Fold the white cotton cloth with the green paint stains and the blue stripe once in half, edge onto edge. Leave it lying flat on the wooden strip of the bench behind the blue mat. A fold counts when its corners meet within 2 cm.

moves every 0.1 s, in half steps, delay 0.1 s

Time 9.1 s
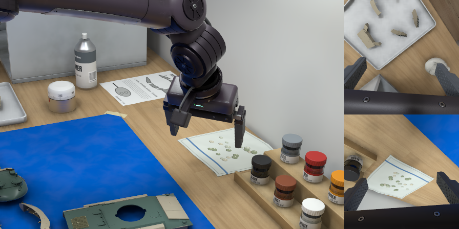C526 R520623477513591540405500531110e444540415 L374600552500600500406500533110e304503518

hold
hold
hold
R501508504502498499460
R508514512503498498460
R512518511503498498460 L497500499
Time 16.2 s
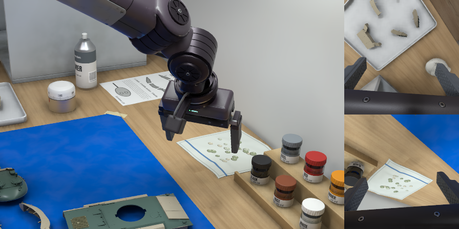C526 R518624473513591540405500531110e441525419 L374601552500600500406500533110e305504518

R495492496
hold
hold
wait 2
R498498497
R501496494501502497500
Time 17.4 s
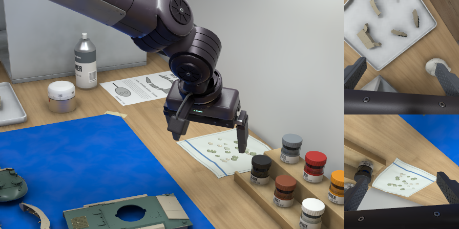C526 R521622469518590541407503535110e440527415 L374601552500600500406500533110e304504518

R511496481501506497500e503530483
R510500482501506497500e505536482
R506502487501506497500e505536485
R501504490500504500500e505536490
R497504495e506542491
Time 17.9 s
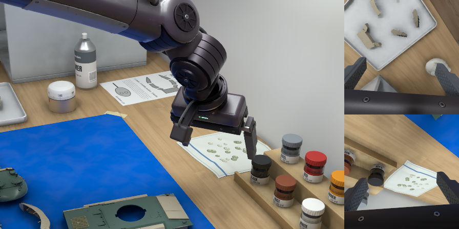C526 R525623465523589540409505540110e440533409 L374601552500600500406500533110e305504518

R492504503499500503500e508540497
R488506508e508540502
R485504510498496504500e509536506
R484500515498494504500e510534512
R482500516498494504500e510530515
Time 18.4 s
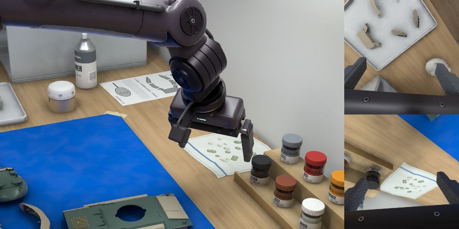C526 R523624467519590540408503539110e441542407 L374601552500600500406500533110e305504518

R482496519499492503500e509526513
R482496516499492503500e508524516
R485492517499494503500e508516516
R487494513498496501500e508516516
R490494507498496501500e506512513
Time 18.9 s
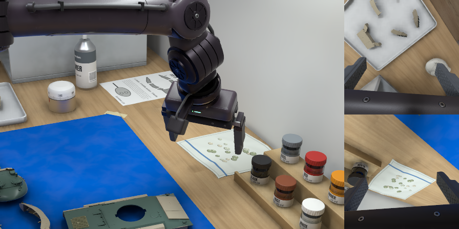C526 R519624472514591540406500533110e443548409 L374601552500600500406500533110e304504518

R493494504
hold
R496498501
hold
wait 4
R496500498
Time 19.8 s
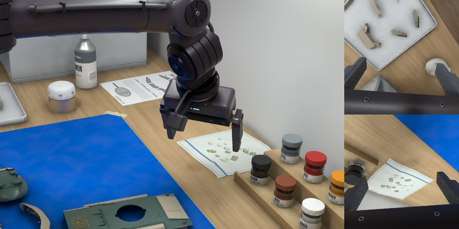C526 R518623473513591540405500532110e443549410 L374601552500600500406500533110e305504518

hold
hold
hold
R508506512503498498460
R520518523506496498460
R525526527506496498460
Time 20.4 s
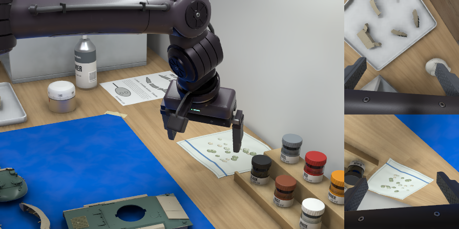C526 R519624474514590541405500531110e443549411 L374601552500600500406500533110e305504518

R525530527506496498500
R523532523505496497460
R518532520505496497460
R513536516505496497460
R509540513503496498460
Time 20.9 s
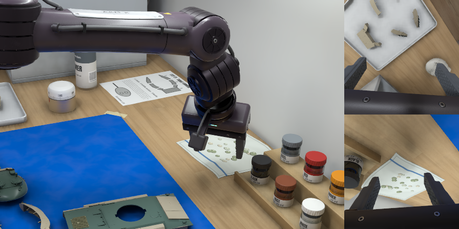C526 R526634481513588546404500527070e447557425 L375601552500600500406500533110e304504518

R504540507503498498460
R501532504
R496526498
R494518499500500500500
R493508497
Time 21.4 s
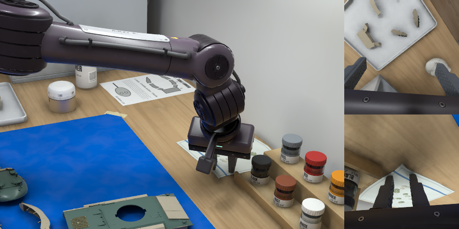C526 R529644484513587548403500525024e447564435 L374601552500600500406500533110e304504518

hold
hold
hold
R492506498500500500496
R492506498503500501492
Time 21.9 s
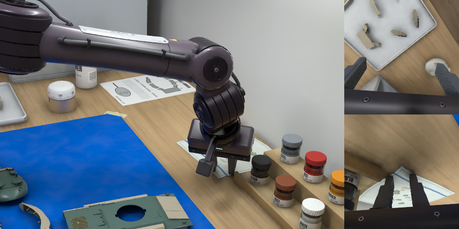C526 R529644484513586549403500525024e447564437 L374601552500600500406500533110e305504518

R492506498504500499500
R492504498504500499490
R492506498504500499500
R492504498504500499493
R492506498504500499493
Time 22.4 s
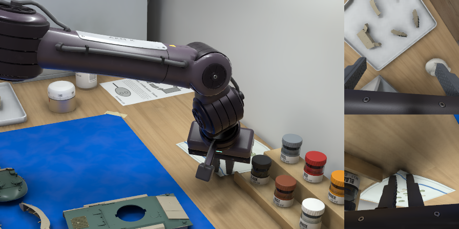C526 R529644483514584553403500525014e447565432 L374601552500600500406500533110e305504518

R492504498504500499500
R490504499503500501495
R493502500497498499500
R495488508487490494500
R500470514478482488500
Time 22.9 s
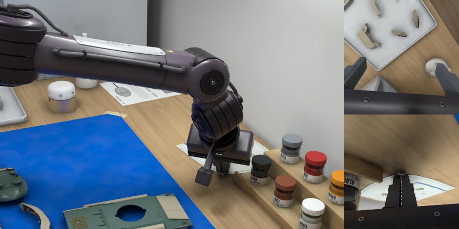C526 R529644483514582555403501525002e447565429 L374601552500600500406500533110e305504518

R503460519476480485500
R500464519474480486500
R500474522474480486500
R500478526476478485500
R500484529475478483500
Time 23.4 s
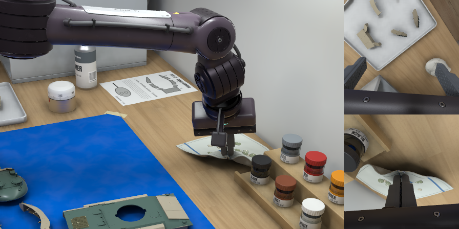C526 R531637489517591538401516505001e448560444 L374601552500600500406500533110e304504518

R497486528473480484500e491490556
R494490523473480484500e494488535
R490492518476480485500 L496498498
R488498508
R490500499496496498500
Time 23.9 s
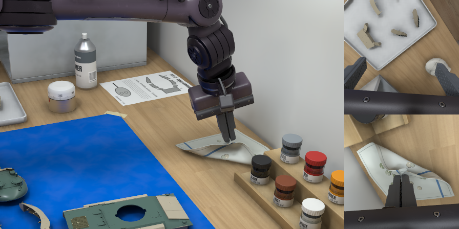C526 R532634496525595520406529479001e446556454 L374601553500600500406500533110e304504518

hold
hold
R492496498
hold
hold
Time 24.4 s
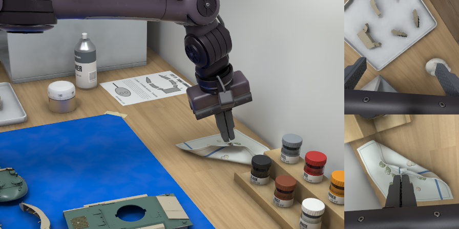C526 R532634497525595518407529477001e446555454 L374601552500600500406500533110e304504518

hold
hold
hold
hold
hold
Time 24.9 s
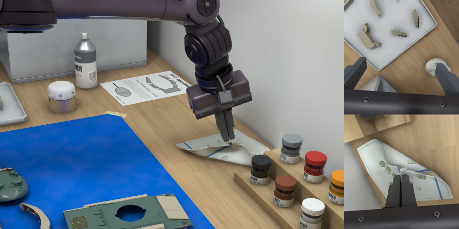C526 R532634497525595518407529477001e446555454 L374601552500600500406500533110e304504518

hold
hold
hold
hold
hold
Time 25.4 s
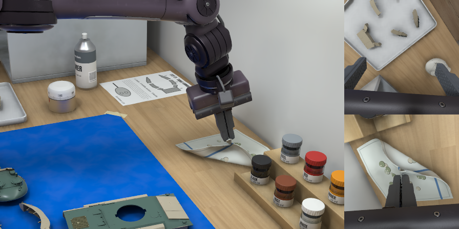C526 R532634497525595518407529477001e446555454 L374601552500600500406500533110e304504518

hold
hold
hold
hold
hold
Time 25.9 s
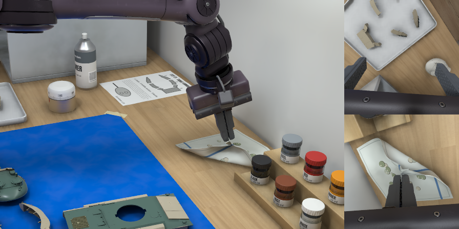C526 R532634497525595518407529477001e446555454 L374601552500600500406500533110e304504518

hold
hold
hold
hold
hold
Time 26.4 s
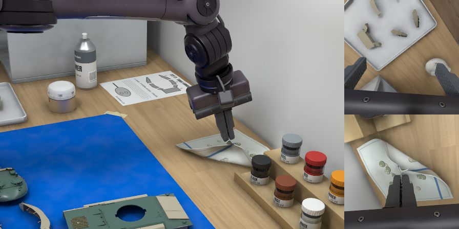C526 R532634497525595518407529477001e446555454 L374601552500600500406500533110e304504518

hold
hold
hold
hold
hold
